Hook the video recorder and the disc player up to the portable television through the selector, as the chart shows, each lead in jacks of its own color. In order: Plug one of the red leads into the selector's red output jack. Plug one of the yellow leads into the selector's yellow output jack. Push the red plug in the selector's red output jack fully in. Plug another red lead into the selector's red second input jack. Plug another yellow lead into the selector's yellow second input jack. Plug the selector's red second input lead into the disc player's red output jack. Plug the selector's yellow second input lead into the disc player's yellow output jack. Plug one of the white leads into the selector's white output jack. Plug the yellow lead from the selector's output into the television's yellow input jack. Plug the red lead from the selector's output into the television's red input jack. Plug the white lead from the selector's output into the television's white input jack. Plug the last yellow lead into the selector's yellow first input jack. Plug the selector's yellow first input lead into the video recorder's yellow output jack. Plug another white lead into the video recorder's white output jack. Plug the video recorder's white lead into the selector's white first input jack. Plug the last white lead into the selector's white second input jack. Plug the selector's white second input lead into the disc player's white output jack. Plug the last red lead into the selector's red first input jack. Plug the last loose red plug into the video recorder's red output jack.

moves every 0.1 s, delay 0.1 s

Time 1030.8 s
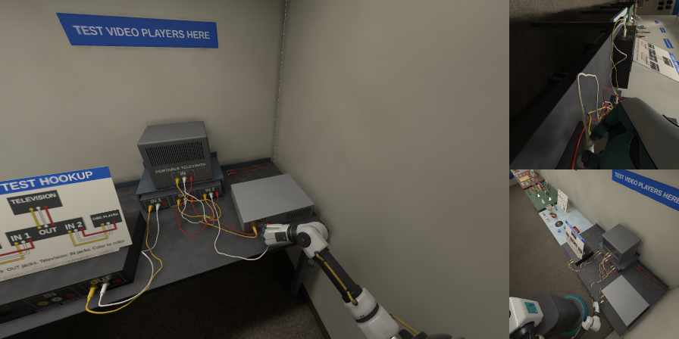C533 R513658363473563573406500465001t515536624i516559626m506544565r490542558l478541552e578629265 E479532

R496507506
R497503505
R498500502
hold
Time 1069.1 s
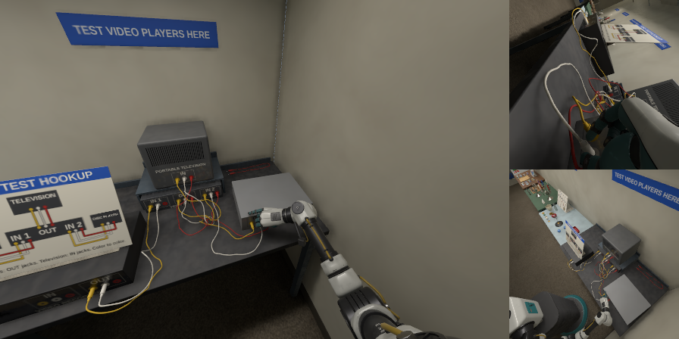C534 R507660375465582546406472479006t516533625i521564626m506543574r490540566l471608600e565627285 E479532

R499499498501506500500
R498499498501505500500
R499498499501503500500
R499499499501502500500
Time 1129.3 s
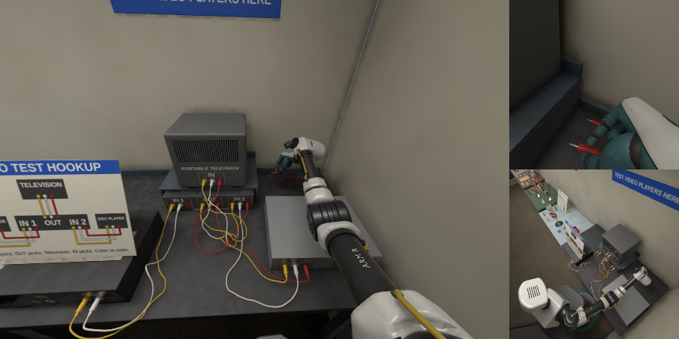C535 R529624421454589491484501599001t516534624i516556625m507545565r490543558l479541552e548590321 E479532

R487497501501498500500 B500502490
R489497499 B500502492
R492498500500499500500 B500501494
R495499499 B500501496
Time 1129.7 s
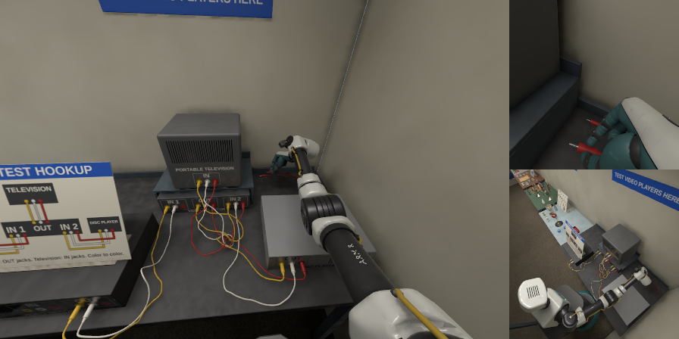C535 R524624422455589491481501598001t516534624i516556625m507545565r490543558l479541552e544587322 E479532

hold
hold
R499497498
hold
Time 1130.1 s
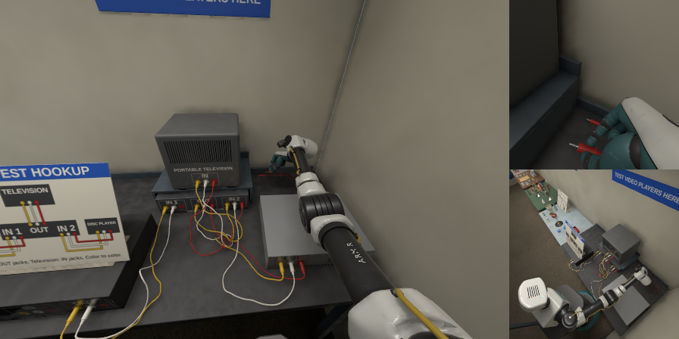C535 R523624422455589490481501598001t516534624i516556625m507545565r490543558l479541552e543586323 E479532

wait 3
R500498493500497500500
R500498487500493499500
R500499481501490499500
R500498477501488499500
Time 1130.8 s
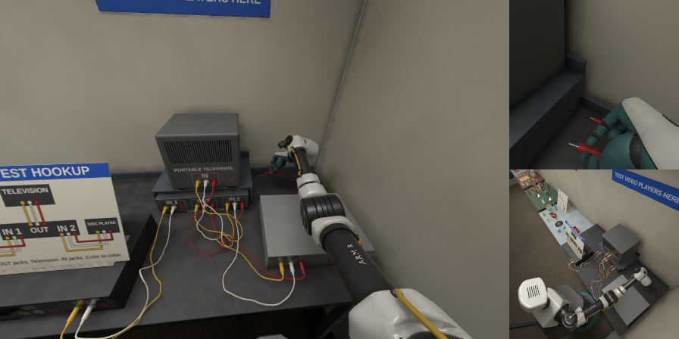C535 R523624420456589487475501597001t516534624i516556625m507545565r490543558l479541552e544587322 E479532

R500498475501486499500t501507498m500500501r500499501l500499501
R500496474500485498500t501508498i501494498
R500497472500485498500t501510497i501492497m500500499r500500499l500500499
R500497471500487498500t501510497i502491497m500500498
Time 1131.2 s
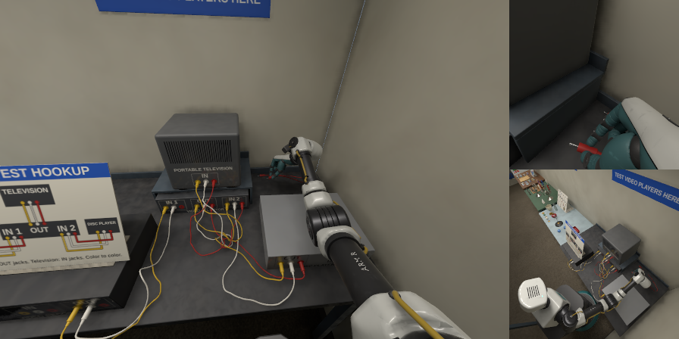C535 R523624410461590481457501590000t516535624i516556625m507545566r490542559l478540553e548594319 E479532

R500498471501488499500t501511496i502490496m500500498
R500497471501489499500t501513496i502489496m500500498r499501499l500501499
R501498472501490499500t501512496
R501499472500491499500t500507498r500501499
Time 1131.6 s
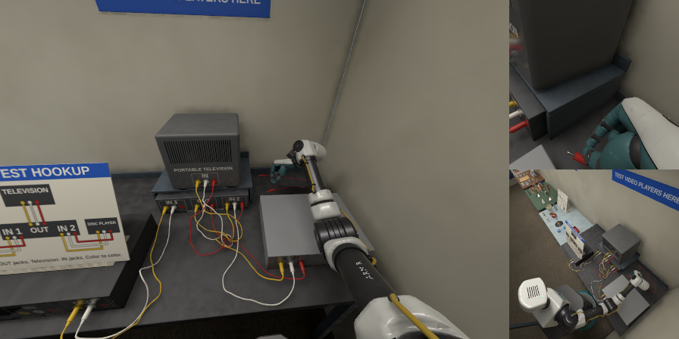C535 R523624399467591476443501582000t517541623i517551624m507545563r490543557l478542551e554601314 E479532

R501499472500491499500i501493497
R498498505500502500500t498499502i499501502m499499511r500497510l501497509
Rt499500502r500497510
Rt499502501i500499501
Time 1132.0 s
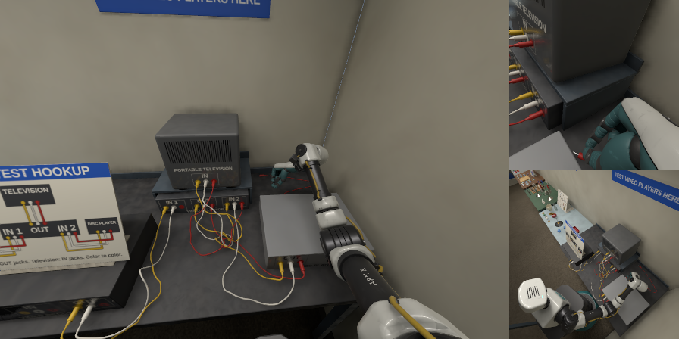C535 R524624396468592476440500580000t515539624i516553625m506543569r490541562l479539556e558605311 E479532

R500499499t500502499
Rt501508497i502491497m500500499r500500499l500500499
R500499499t501509497i502490497r500500498
R497504501499500498500t500503499i500498499r500500499
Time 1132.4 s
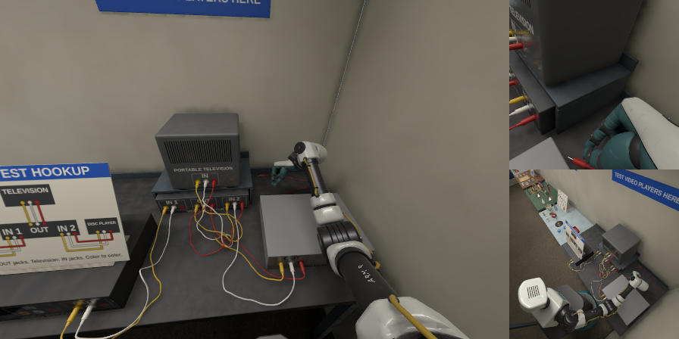C535 R524624396468592476441501581000t515540624i517551626m506544573r490540565l479539559e556603312 E479532

R495509504499501496500t500494500i498507500m500500501r500500501
R493515506498501495500t500490500i498514501m500500502l500500501
R494519506498501495500t500491500i499511500
R495523504498501495500t500494500
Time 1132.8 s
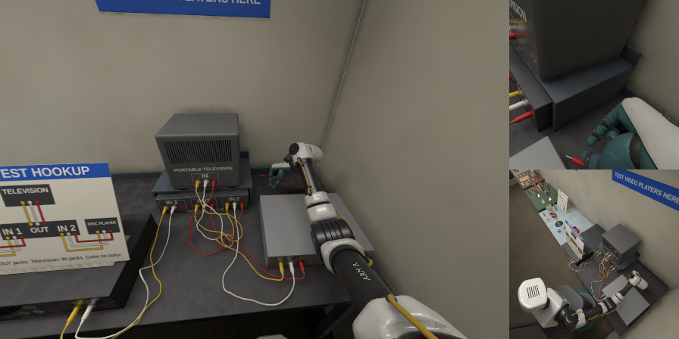C535 R522630399473593473442506581006t515532624i516562626m506544574r490540566l478539560e550602314 E479532

R497525502499501496500
R498526500
R499525499
R499523498
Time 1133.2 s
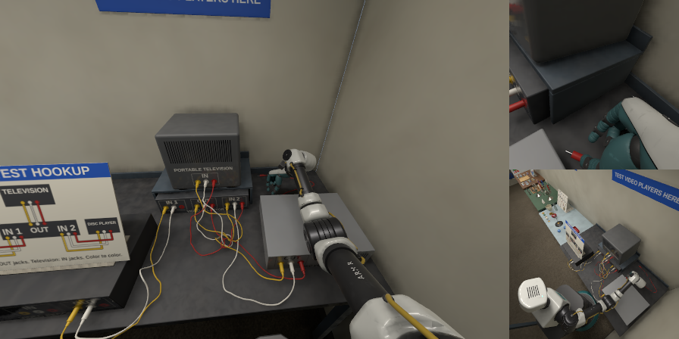C535 R521640400476593472443509581009t515530624i516563625m506544575r490540566l478539560e547602315 E479532

R500519498
R500514498
R500509498
R499503498
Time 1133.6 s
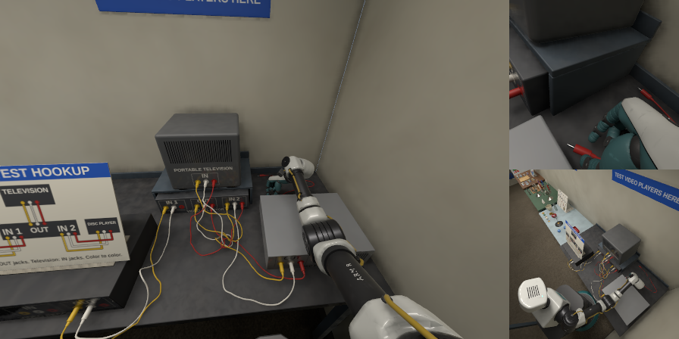C535 R522648400476593473443509582009t515530624i516563625m506544575r490540566l478539560e547603314 E479532

hold
hold
R499504498t500501500i500499500
R498509497501500500500t500503499i500496499m500500499
R498513497t500500501i500499500m500500499
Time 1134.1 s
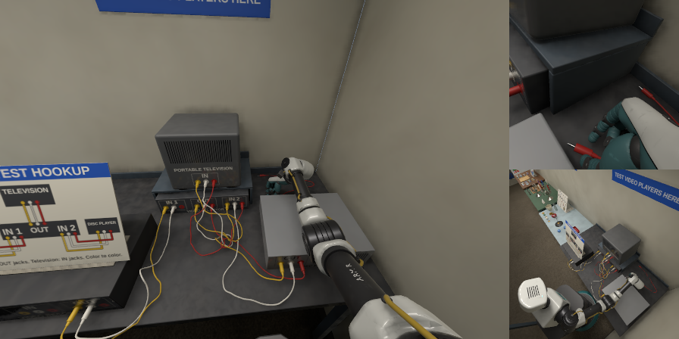C535 R521649400476593473443509582009t515530624i516563625m506544575r490540566l478539560e546603314 E479532

R498511498t500500501m501500500
R499507498m500500501
hold
Ri499502500
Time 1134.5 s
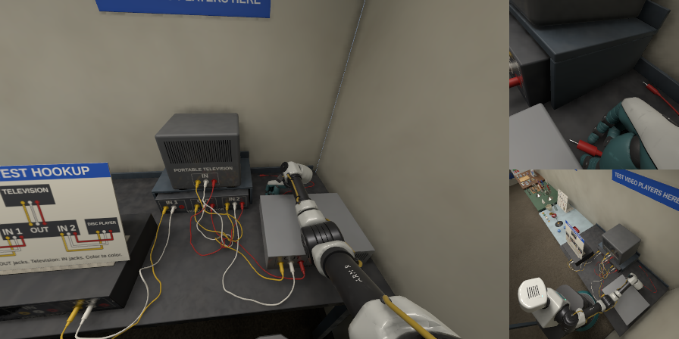C535 R521654400476593474443508582007t515531625i516561625m507544574r490540566l478539560e546604313 E479532

Ri499503500
hold
Ri499503501
hold
Rt500507500i500499501
Ri500497501
Rt500507499i500496500
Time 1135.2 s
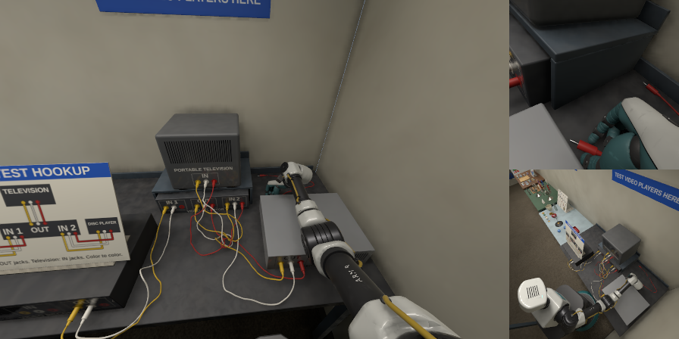C535 R521654400476593474443508582003t515534625i516560625m506544575r490540566l478539560e546604313 E479532

Rt500502499i500499500
Rt500507498i501494498m500500499r500500499l500500499
Rt501512496i502489496m500500497r500500497l501500497
Rt501515495i502486495
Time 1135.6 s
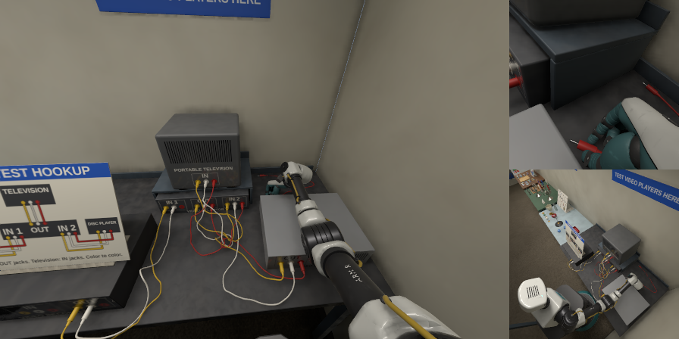C535 R521654400476593474443508582000t515537625i516559626m506544574r490540565l478539559e546604313 E479532

Rm500500497r500500497l501501497
Rm500500497r500500497l501501497
Rt501514495m500500497
Ri502486495m500500497r500500497l500500498
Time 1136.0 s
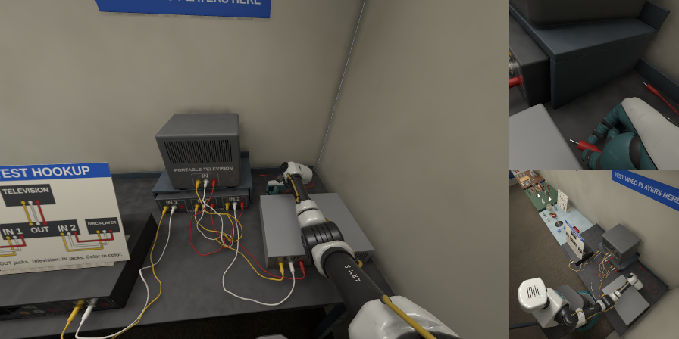C535 R521654400476593474443508582000t515538624i516558625m506544570r490540561l479540555e546604313 E479532

hold
Rm500500497r500501497l500500498
hold
Rm500500497r500501498l500501498
hold
Rm500500497r500501499l500501499
R500500497500500500500
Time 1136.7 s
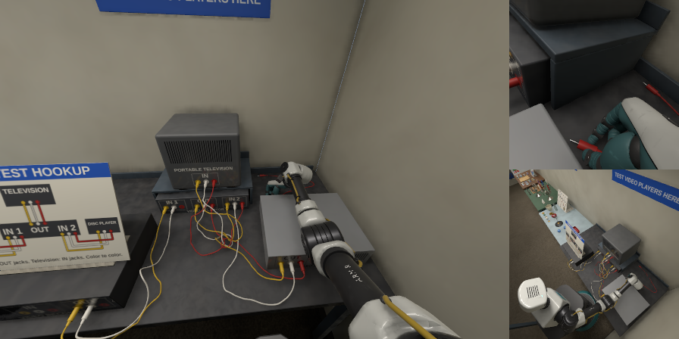C535 R521654400476593474443508582000t515538624i516558625m506544565r490541557l479541551e546604313 E479532

R501498497500500501500
R502496498499500503500m500501499r499501499l500501500
R502493498498501505500
R501490499498501506500t501509497i502490497
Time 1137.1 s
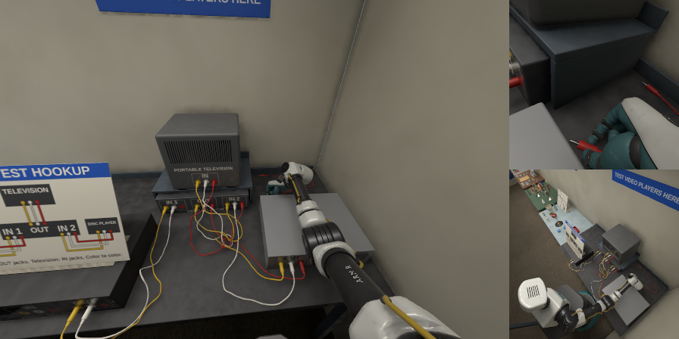C535 R521654399474593473443507582000t515538624i516558625m506545563r490542556l478541551e547604313 E479532

R501488499497501506500t501506498i501494498
R501486499497501507500m500499501r500500501
R501486499497502507500m500499502l501499501
R502486499498502507500r500500501
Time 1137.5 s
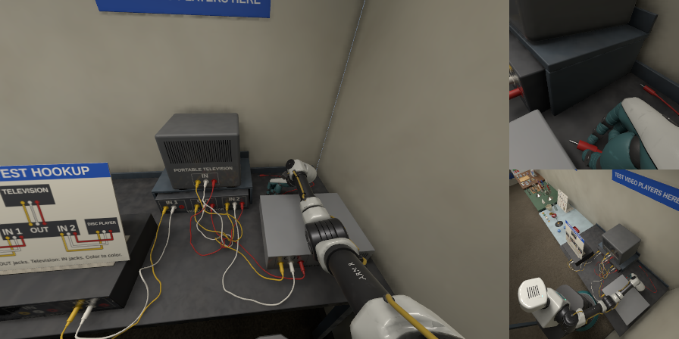C535 R521650399466589470443506582000t515537624i516559625m506545563r490542556l478542551e549602314 E479532

R503486498498501507500
R503487498498501506500
R502487497497501506500
R502487498497501506500
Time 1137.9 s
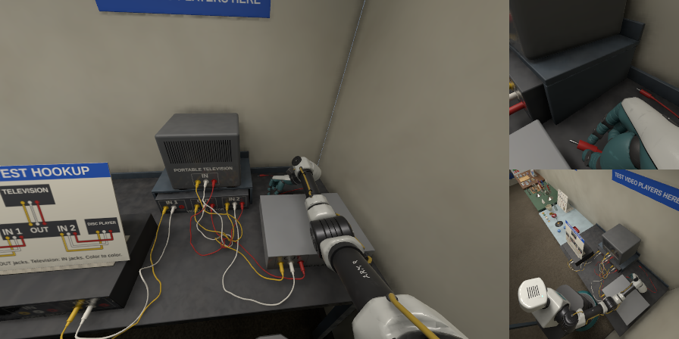C535 R522645399457585468445503583000t515537624i516559625m507544564r490542557l479541552e552600315 E479532

R502487498498501507500
R501488497498501507500
R501488497498501506500
R501487498498500506500
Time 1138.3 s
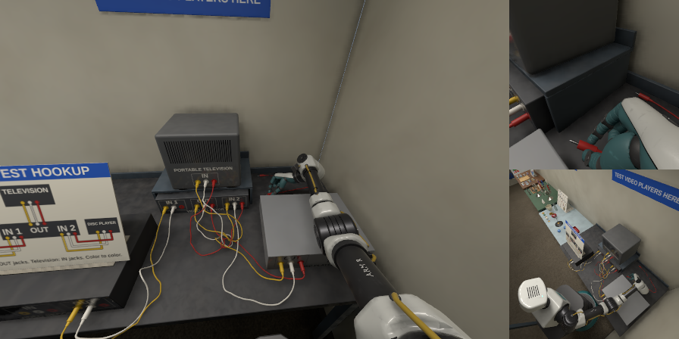C535 R523641399449579466446501584000t515537624i516559625m507544564r490542557l479541552e554598316 E479532

R502486498498500506500
R502487497498500506500
R502487496498500506500
R502487496498500506500
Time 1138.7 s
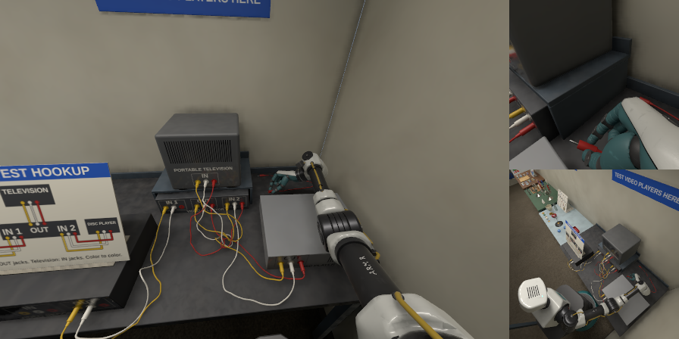C535 R523636399443574464446499584000t515537624i516559625m507544564r490542557l479541552e556596316 E479532

R501488496499500506500
R500490497499500505500
R500492497499500504500
R501493497
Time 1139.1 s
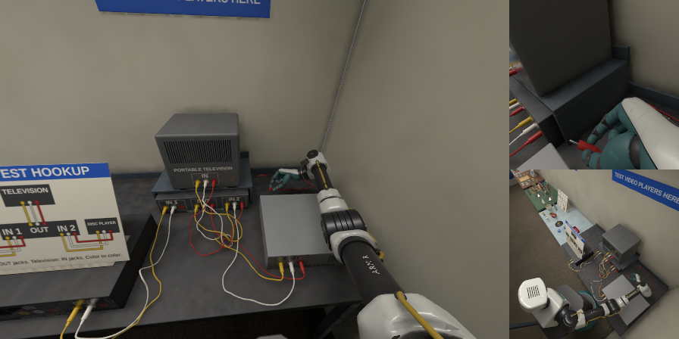C535 R524632398437568463446496584000t515537624i516559625m507544564r490542557l479541552e558595317 E479532

hold
R500497497500500501500
hold
R499497498500500500500
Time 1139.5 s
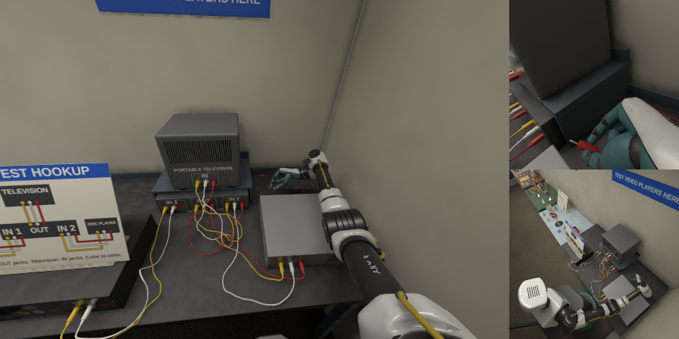C535 R524631398436566462446496584000t515537624i516559625m507544564r490542557l479541552e559594317 E479532

hold
hold
R500497496
R500495494499499501500
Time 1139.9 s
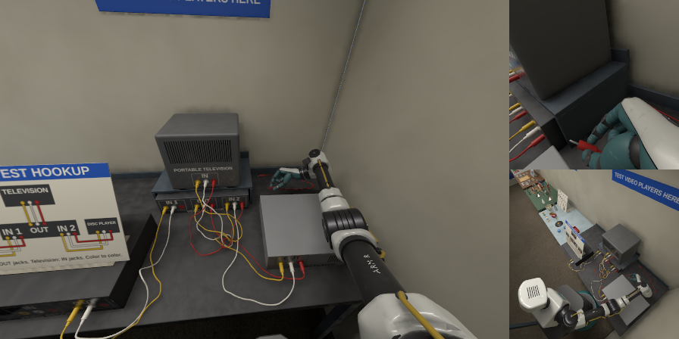C535 R524631398436566462446496584000t515537624i516559625m507544564r490542557l479541552e559594317 E479532

R501493492499498502500
R500491491499498502500
R500491489499498502500
R499491488498497502500
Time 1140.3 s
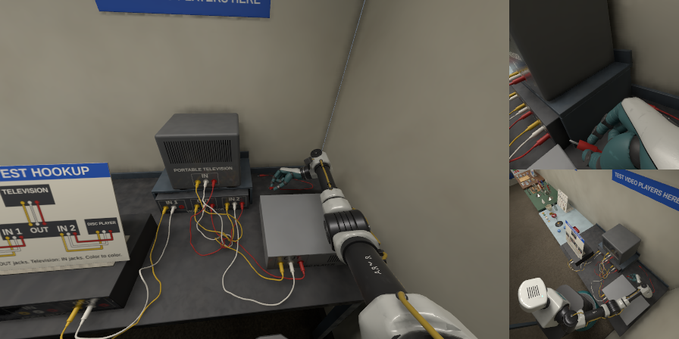C535 R524629396435565460445496583000t515537624i516559625m507544564r490542557l479541552e560595316 E479532

R500492488498497502500
R499493489499497501500
R500495487500497500500
R499495487501496499500
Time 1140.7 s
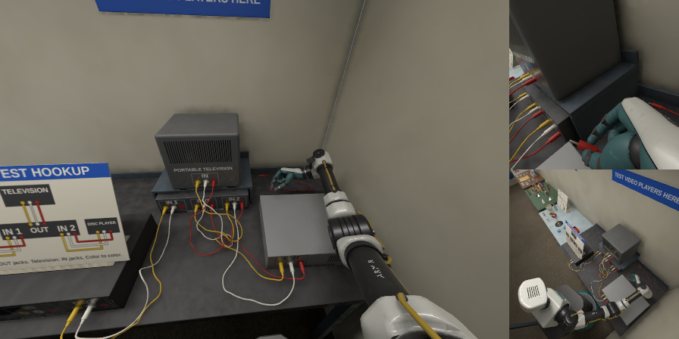C535 R524627392435562456442496581000t515537624i516559625m507544564r490542557l479541552e563598314 E479532

R500497486501496498500
R500497487501496497500
R500498486501496497500
R500497486502496497500
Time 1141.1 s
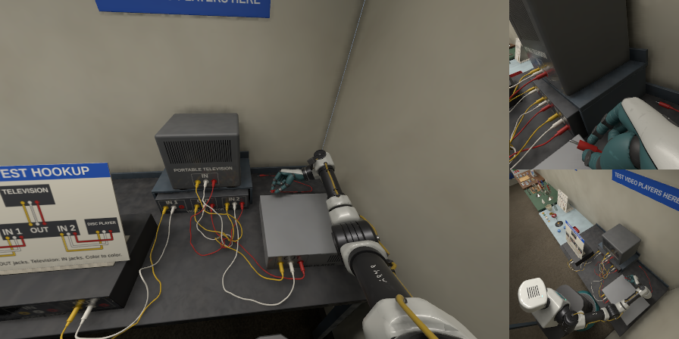C535 R525626387439564454437497578000t515537624i516559625m507544564r490542557l479541552e565601311 E479532

R499498486503496496500
R499498486503496495500
R499499486503496494500
R500500486504497494500
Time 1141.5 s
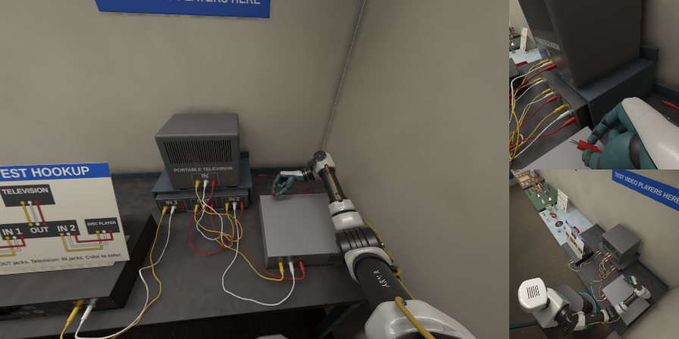C535 R525626382445569453433498574000t515537624i516559625m507544564r490542557l479541552e568604308 E479532

R500500486505497494500
R499500486504497494500
R499500486504496494500
R499500486504496494500
